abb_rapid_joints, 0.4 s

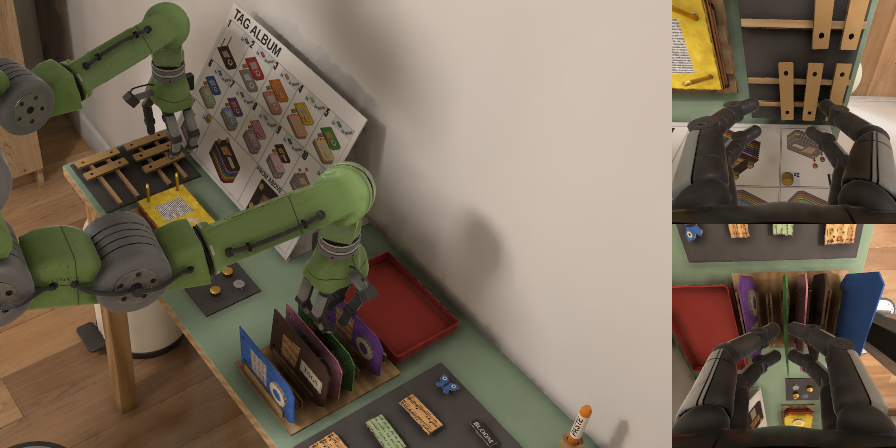R joints 5 2 59 38 138 121 -51, 559 -238 125, 0 0 -100, -100 -7 0, 7, tips 18 -12 146, 18 12 147, -18 12 147, -18 -12 146. L joints 15 19 17 61 42 -121 -60, 552 323 63, -2 -1 -100, -6 100 0, 67, tips 18 47 147, 18 -36 147, -18 -36 147, -18 35 147. Torso joints 788. Base. Camera -11 -1001 1239, 43 58 -70, 84 -53 8
T_ROB_R: MoveAbsJ [4.8,2.1,58.6,37.5,138.0,121.5,-50.6], vmax, fine, tool0;
T_ROB_R: g_MoveTo 7.4;
T_ROB_R: Set_thumb [18.5,-11.5,146.4];
T_ROB_R: Set_index [18.4,11.9,146.7];
T_ROB_R: Set_middle [-18.4,11.7,146.7];
T_ROB_R: Set_ring [-18.4,-11.6,146.3];
T_ROB_L: MoveAbsJ [15.0,19.0,16.7,61.4,41.6,-121.1,-59.8], vmax, fine, tool0;
T_ROB_L: g_MoveTo 66.8;
T_ROB_L: Set_thumb [18.4,47.0,146.8];
T_ROB_L: Set_index [18.4,-35.8,146.8];
T_ROB_L: Set_middle [-18.4,-35.6,146.7];
T_ROB_L: Set_ring [-18.4,35.4,146.8];
Set_torso [787.8];
Set_base [0.0,0.0,0.0];

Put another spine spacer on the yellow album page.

T_ROB_R: Set_index [18.4,11.9,147.0];
T_ROB_R: Set_middle [-18.4,12.0,146.8];
T_ROB_R: Set_ring [-18.4,-11.9,146.4];
T_ROB_L: MoveAbsJ [15.3,20.7,13.0,58.9,37.4,-113.8,-64.1], vmax, fine, tool0;
T_ROB_L: g_MoveTo 37.1;
T_ROB_L: Set_thumb [18.4,28.6,146.9];
T_ROB_L: Set_index [18.4,-23.9,146.9];
T_ROB_L: Set_middle [-18.4,-23.7,146.8];
T_ROB_L: Set_ring [-18.4,23.5,146.8];
Set_base [0.2,-0.2,0.0];
